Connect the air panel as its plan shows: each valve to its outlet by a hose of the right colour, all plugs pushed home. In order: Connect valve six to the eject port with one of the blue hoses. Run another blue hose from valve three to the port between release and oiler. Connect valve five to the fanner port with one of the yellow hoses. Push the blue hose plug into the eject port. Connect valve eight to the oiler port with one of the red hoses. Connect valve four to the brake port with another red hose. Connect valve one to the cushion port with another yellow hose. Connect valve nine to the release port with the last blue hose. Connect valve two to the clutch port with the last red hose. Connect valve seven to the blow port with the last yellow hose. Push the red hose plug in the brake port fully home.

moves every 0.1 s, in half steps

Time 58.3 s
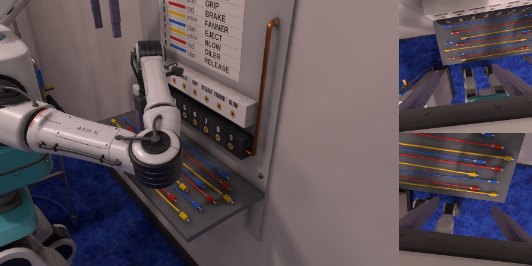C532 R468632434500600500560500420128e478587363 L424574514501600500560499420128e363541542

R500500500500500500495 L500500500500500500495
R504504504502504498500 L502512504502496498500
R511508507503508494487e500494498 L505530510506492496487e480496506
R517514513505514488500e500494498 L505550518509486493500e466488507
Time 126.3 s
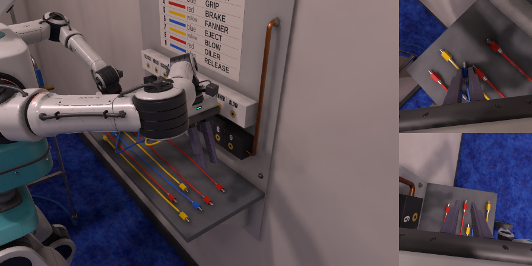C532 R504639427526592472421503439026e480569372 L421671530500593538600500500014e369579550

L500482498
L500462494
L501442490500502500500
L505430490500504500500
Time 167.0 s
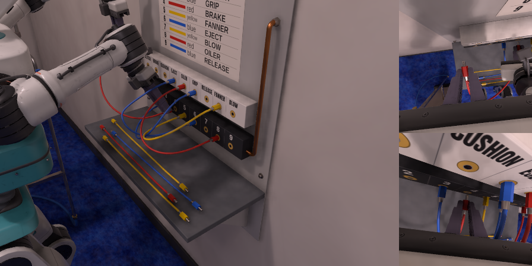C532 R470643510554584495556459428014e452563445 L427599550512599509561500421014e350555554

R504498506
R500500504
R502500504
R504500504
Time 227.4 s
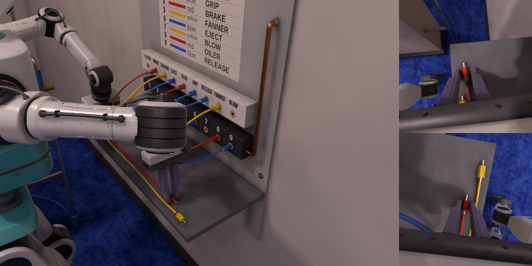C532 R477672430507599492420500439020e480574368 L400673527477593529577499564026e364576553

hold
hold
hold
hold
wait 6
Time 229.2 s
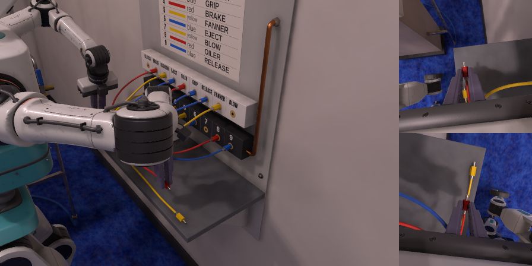C532 R472656427502600500424502435014e475569354 L402654525480594529580499560014e361566553

R477472486492476495500 L506468498500520502500
R479482492494474495500 L504480498500520500500
R482486495494470495500 L506484500500522500500
R484488497496468494500 L508486499500522500500
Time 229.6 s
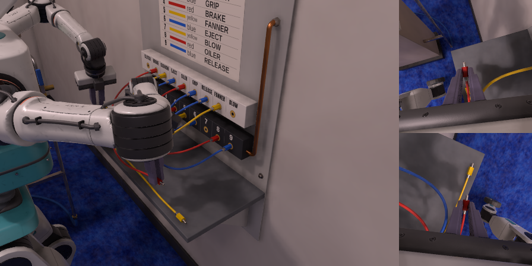C532 R467651424507600496439501421014e475567355 L403648525484593532589499546014e360563553

R484486503496470496500 L508486499500524500500
R484480505498472498500 L508484499500524500500
R483468509498470500500 L510480503500524500500
R479458514500470500500e497474512 L514478505500526500500
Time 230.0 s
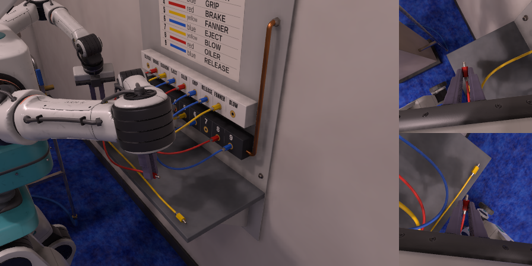C532 R464646426510599496459501409014e475564357 L405644525490593534596499529014e359561553

R478452520500470500500 L517478507500528500500e490484499
R476448524500470502500 L519480508500528500500e490484499
R474448526500472502500 L523482510500528500500
R474450528500474500500 L523484510500528500500
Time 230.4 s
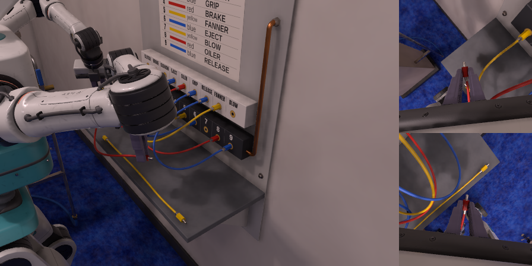C532 R458635431511599499481501402014e475558361 L409640527498593536600499507014e357558553

R479452532500476500500 L525484510500530500500
R479452536500476502500 L527488510500530500500
R479452540500478500500 L527490512500528500500
R481456542500480500500 L527490514500528500500
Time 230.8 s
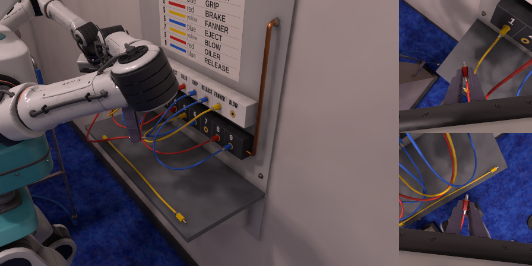C532 R454624439511599500499501400014e475551369 L415637529506593535599500485014e355558553

R481462542500482500500e493470543 L529492512500530500500
R481468542500484500500e493472541 L531496509500530498500
R483474542500484500500e495480541 L531496509500528496500
R488478543500486502500e497486540 L531498508500528496500
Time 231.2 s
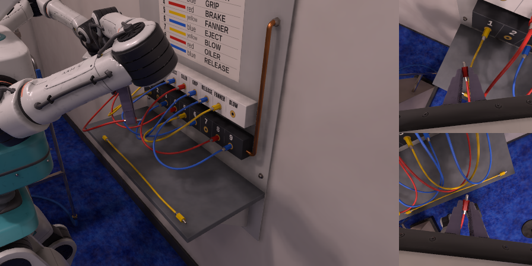C532 R450616448511599501513500401014e474546379 L422636531514593533593499463014e353559554

R488482543500486502500e495488539 L531498508498530494500
R489486541502486500500e495490539 L531500508498530494500
R489488539502488500500 L533500507495528492500
R491492537500490500500 L537500505495526490500
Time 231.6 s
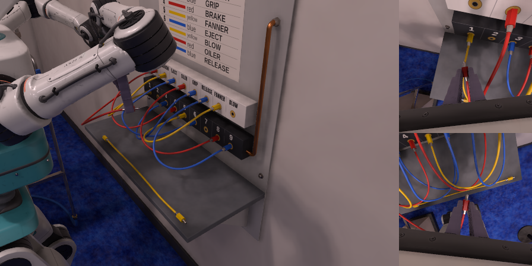C532 R447613457510599503523500403014e473543388 L429635533525593526582494443014e350560555

R493496535500490500500 L541506505493526491500
R495496533502492500500 L544510502491526489500
R496498530502492500500 L546514498487524485500
R496498526500492500500 L546518498485520485500
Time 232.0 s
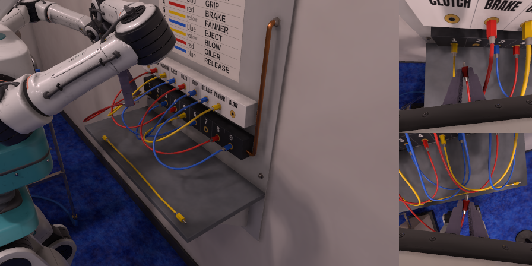C532 R446612465510599504530500404014e473543395 L438638533537592513568483429014e347565557

R498496524500492500500 L544522496485518485500
R502498522502494500500 L544522494485516485500
R501498518 L540516499489512489500
R501498514 L533512505
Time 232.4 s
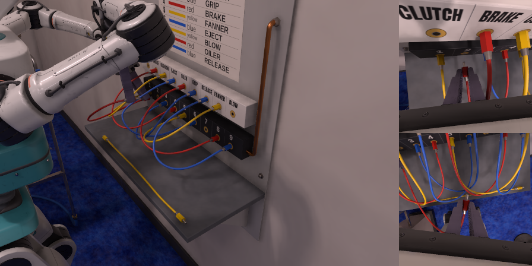C532 R446611470510599504534501406014e472543399 L448642533546589498557469424014e347571558

R500498506 L518508505500502500500
L506502502
hold
hold
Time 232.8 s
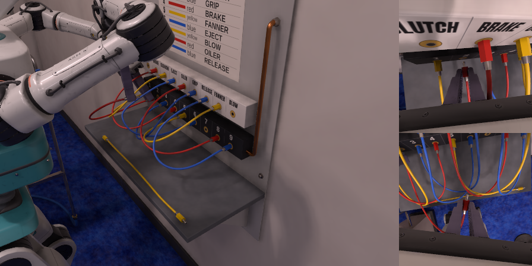C532 R446611470510599505534501406014e472543400 L451643533546589498556469423014e349572557

hold
L502500504
L507498507
L507498507
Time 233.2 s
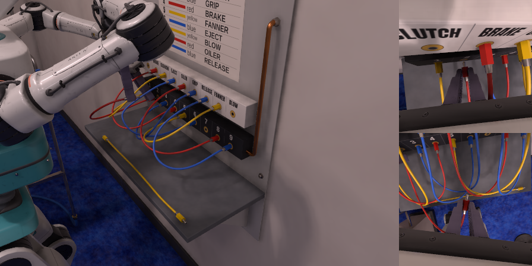C532 R446611470510599505534501406014e472543400 L451643534546589498556469423014e350572557

L504500504
L504500500
L504500502
hold
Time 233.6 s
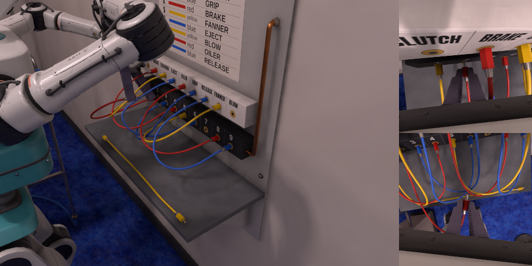C532 R446611470510599505534501406014e472543400 L452643535546589498556469423014e350572557

L504500504
L504498504
hold
L502498502
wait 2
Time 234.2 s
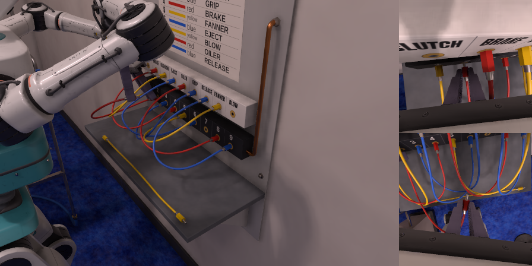C532 R446611470510599505534501406014e472543400 L453643535546589497556469423014e351572557

L502498502e502492498
Re496494500 L506498503
L509498507502500498500
L511498509
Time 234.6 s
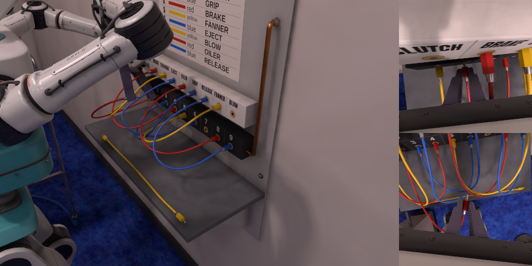C532 R446611470510599505534501406014e471542400 L453643536546589497556469423014e352571557

L511498509
L513498509502498496500
L517498513504498496500
L519498514504498496500
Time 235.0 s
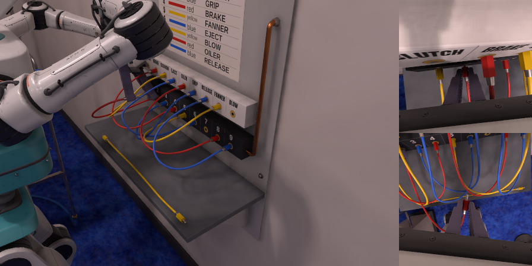C532 R446611470510599505534501406014e471542400 L454643536546589498556469423014e352571556

L519498514
R500500502498498500500 L519498514503498494500
L521498516
R504502502500500500500 L524498518
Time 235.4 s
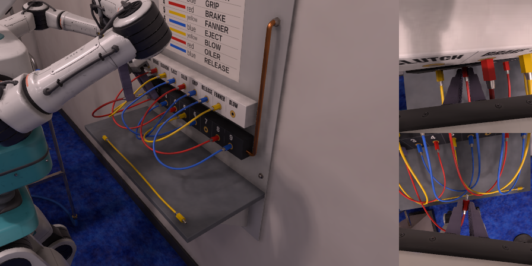C532 R446611470510599504534500406014e471542400 L455643537546589498556469423014e353571556

hold
hold
hold
L517498513503498494500
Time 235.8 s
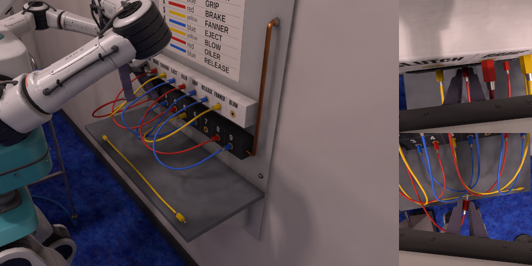C532 R446611470511599504534501406014e471542400 L455643537545589498556469423014e353571556

L513498509
L506498505502500496500
L502498502
L498498496
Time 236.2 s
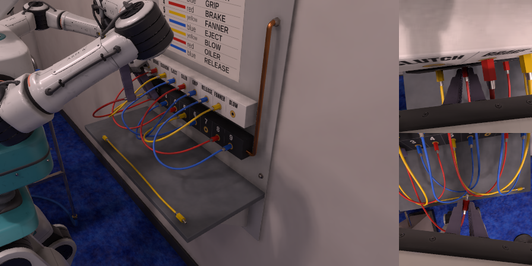C532 R447611470510599504534501406014e471542400 L455643537546589498556469423014e353571557

L493496493500500500500
R498500500
L493496493
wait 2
L496496494498500500514
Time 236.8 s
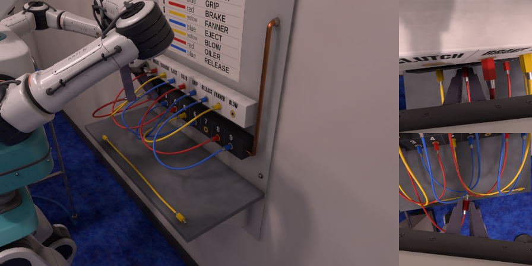C532 R446611471510599504534501406014e471542400 L455643537546589498556469423014e352571557

L498496496498500500509
hold
L496494498
L488486499502500502500
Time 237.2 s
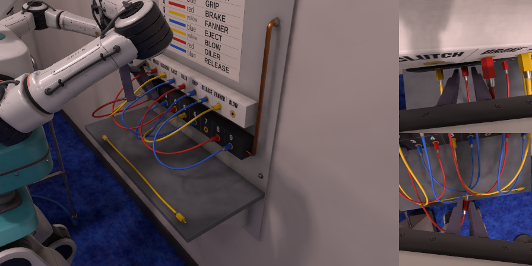C532 R446611470510599504534501406014e471542400 L454642536547588498556468424027e352571557

L476470498506500503500
L462454503511500509500
R498498502 L455442510513500515500
R491494517502496502500 L451438518514500519500
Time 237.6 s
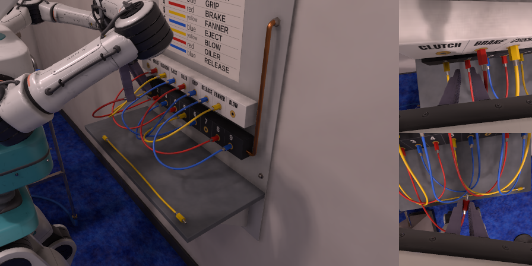C532 R446611471510599504534501406014e471542400 L447632537541591504558478422023e348565557

R481490536506492502500 L452440526514502523500
R472488554510490503500 L455442536510502527500
R468486569512488505500 L459442543504500528500
R466488575515486507500 L460446549500500526500
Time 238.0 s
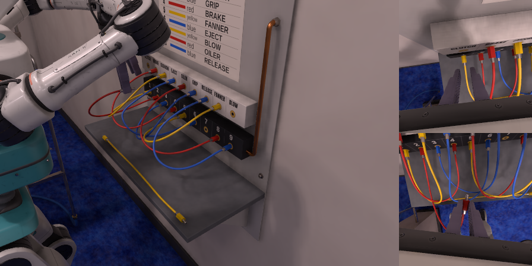C532 R441608482507599511541507409014e469543408 L437619545524596511560494420023e349557555

R466490579517486509500 L460454551496502524505
R469492581519488510500e491510535 L462464555492502519500
R469492583521488510500 L467476559491500515500
R471494581521488510500 L474486552493498511500
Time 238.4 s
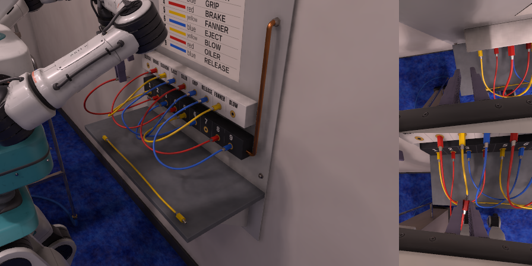C532 R434606500499597524549522416014e467545416 L429611558510599506559499420025e349555554

R477494582521488512500 L485494537497500506500
R481498586523486514500 L494498519500500504500
R483504586523486514500
R491510583521490514500
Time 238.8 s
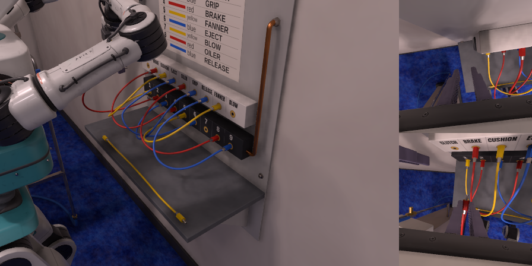C532 R429606519486591539554540426014e467553424 L427610562506600504560500420028e350555554

R501512580517494513500 L498500502
R514522575513496509500 L500500502500500500503
R524530570508498505500
R537530563506500503500
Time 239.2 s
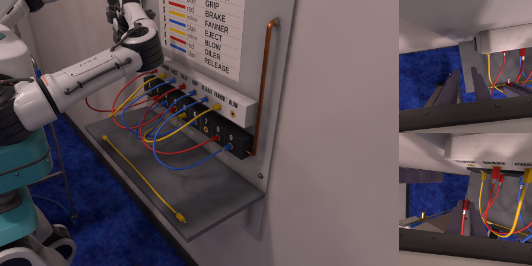C532 R432611536478586546553551432014e464562432 L427610563506600504560500420028e350555554

R545526555
R539518541 L500500500500500500503
R530512528 L500500500500500500495
R517506513
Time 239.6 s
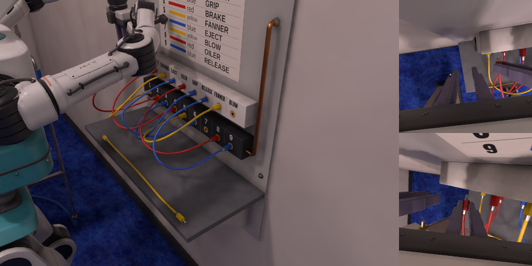C532 R441615545477585548553552433014e459567439 L427610563506600504560500420031e350555554

hold
hold
hold
hold
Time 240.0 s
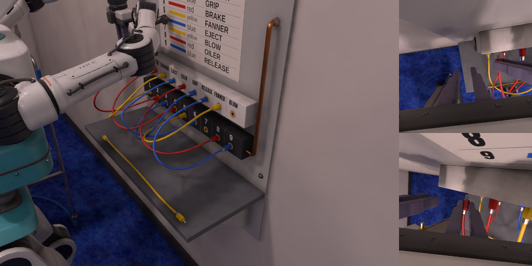C532 R441616545478585548553552433014e459567439 L427610563506600504560500420026e350555554

R502498502
R506498503
R508500505
R508500505
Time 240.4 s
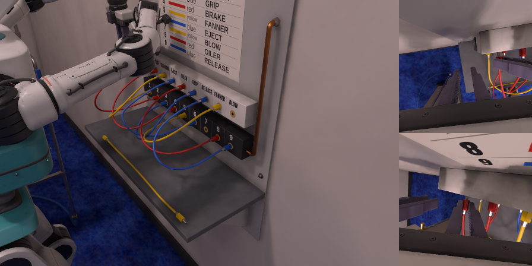C532 R443615546477585548553552433014e459567440 L427610563506600504560500420026e350555554

R504500506
R502500504
R504500502
R504500502
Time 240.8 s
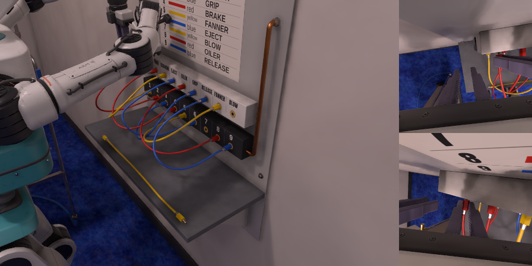C532 R444615547477585548553552433014e458568441 L427610563506600504560500420026e350555554

R504500504
R504498504
hold
hold
R504498504
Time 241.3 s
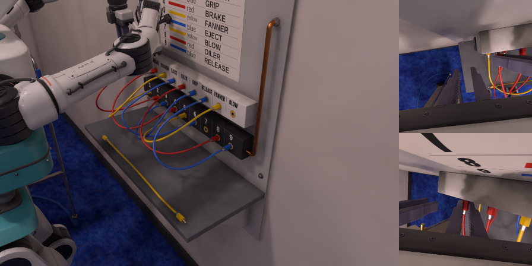C532 R444615547477585547553552433014e457568441 L427610563506600504560500420026e350555554

R509498507502502498500
R511498509
R513498511
R513498511504502498500
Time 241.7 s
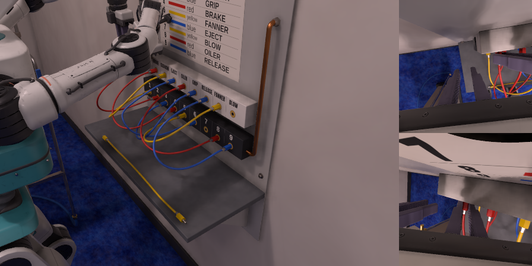C532 R445615548477585547553551432014e456568442 L427610562506600505560500420026e350555554

R515498513
R517498515
R519498516506504498500 L500502502
R519498514
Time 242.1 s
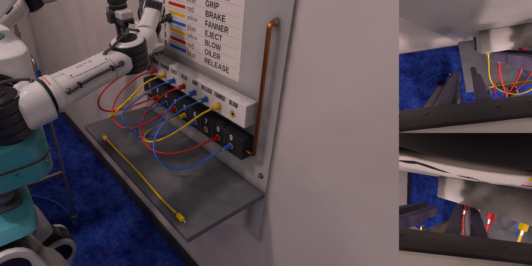C532 R446615549478585547553551432014e455568443 L427610562506600505560500420026e350555554

R521498516506504496500
R524498518
hold
hold
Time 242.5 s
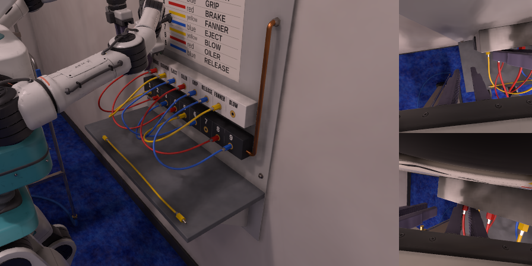C532 R446615549478585547553551432014e454568444 L426609562507600505560500420026e350555554

R517498515506504496500
R513498509
R508498505506502498500
R502498502504500500500
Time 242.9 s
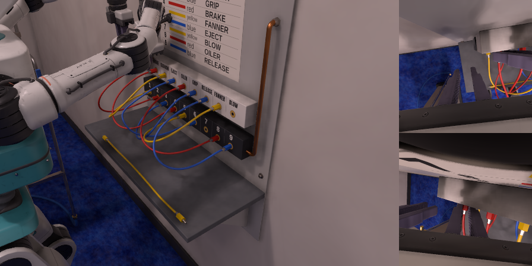C532 R446615549478585548553551432014e456568443 L427610563506600504560500420026e350555554

R498498498502500500500
R494498495500500500500
hold
R492498495
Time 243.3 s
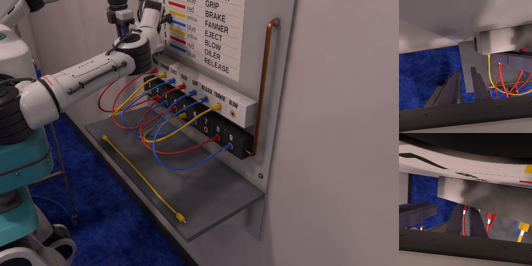C532 R446616549478585548553552433014e457568442 L427610563506600504560500420026e350555554

hold
hold
R496498496498498502515
R498498498498498502512
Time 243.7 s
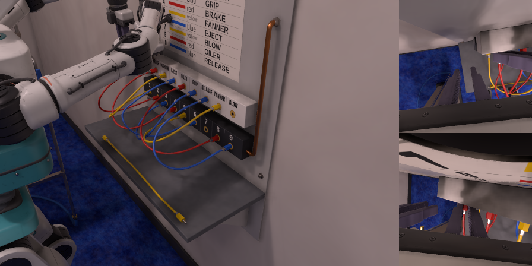C532 R446616549478585548553552433014e456568442 L427610563506600504560500420026e350555554

hold
R498496496
R501478488
R506460477
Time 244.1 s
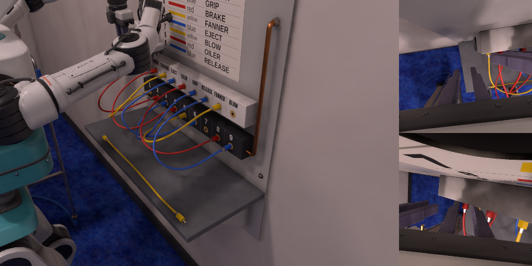C532 R446613548478585548553552433029e457567442 L427610563506600504560500420026e350555554

R511448461500502498500
R514444445496506498500 L502498496
R518448428490512495500e528448448 L510490481502494498500
R519458416483520491500 L521480462504486496500e511478489
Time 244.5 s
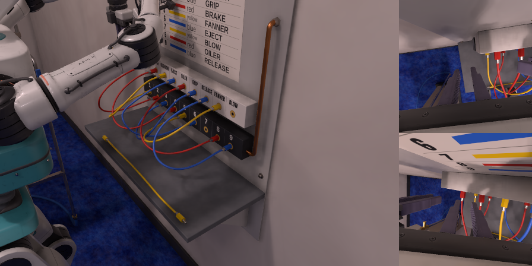C532 R449602536482587546550548428026e463558432 L428609561507600505561500421026e350555553

R523470412481524490500 L529472441504480496500
R527484411483524491500 L532468429505476494500
R531496413484524495500 L526478432505474494500
R531500413484524497500 L519488436506472496500
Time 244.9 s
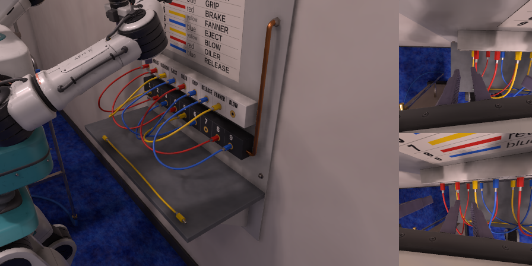C532 R454597516496593537538536415026e468549419 L434603547510599511574500433026e355549550

R533504413486526497500 L511496437506472496500
R535506411486528497500 L505498435505472494500
R535504411486528497500 L499500438508470495500
R537504411488528497500e511484439 L495500438508468495500e518470476
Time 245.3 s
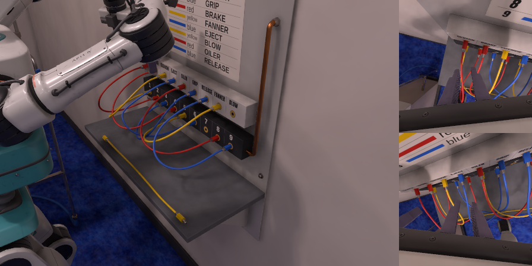C532 R461598496505596528520526406026e472546405 L435602532511598519587500451026e359544546

R537506409488528499500e509486435 L491500439506468498500
R535506409488528499500 L487498439506468498500
R535504411488528499500 L483500441508468497500
R533506411490530499500 L481500445508470497500
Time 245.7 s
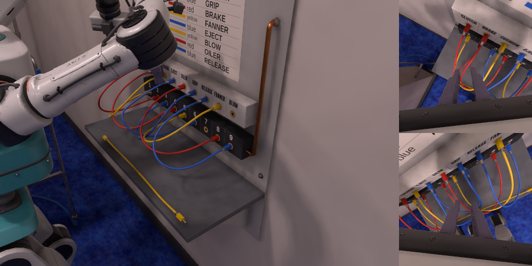C532 R469599476511598518499518402026e473544391 L432602519508596527597500474026e363538540

R531508411490530501500 L482498449506470500500
R531510413490528501500 L482498451504468500500
R533516409490530501500e499506438 L482502453504468500500
R532520405490532503500 L480508455504468502500
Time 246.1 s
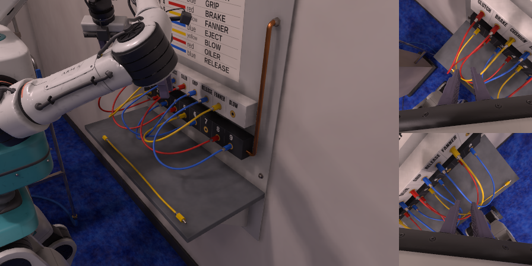C532 R475602456514599509476512404026e474546376 L428602508501595533600499498026e368533533

R530524403490534503500 L478514456506466502500
R530532403490534503500 L478520456506464502500
R528538407490534505500 L476526458506464502500e529488461
R525542414490534505500 L477530460506464503500
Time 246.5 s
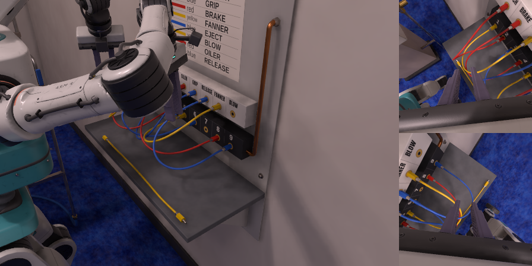C532 R482609435512599499451505413026e473552361 L423607498491593536597500525026e375530525

R518544422492530503500 L477534464506466503500
R513548433494528502500 L479538468504468502500
R508552445496526502500e488528457 L484542475504472502500
R503558458498522502500e489526463 L489546485504478502500
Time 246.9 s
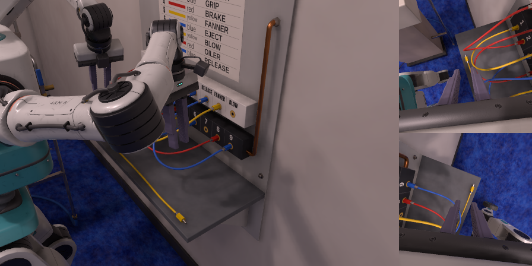C532 R484619419508599493433500426026e470560349 L418615491480591537588500548026e381531518

R499572466500518500500e491532469 L492554495502482500500
R498586470500518500500e492536473 L490562505500486500500
R498592478500514500500e495532482 L487576515500488500500
R499592488500508500500 L484588521498490500500
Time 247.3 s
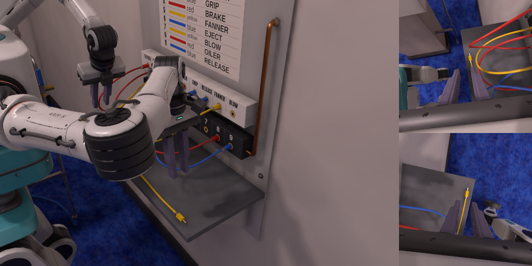C532 R484638413507599492424500435026e469567344 L416629492475590536581499559026e386537519

R498588496500504500500 L482590528498494498500
R498584498500502498500 L484586529
R500568500 L489582533e511536515
R500546500 L493576535500500500500
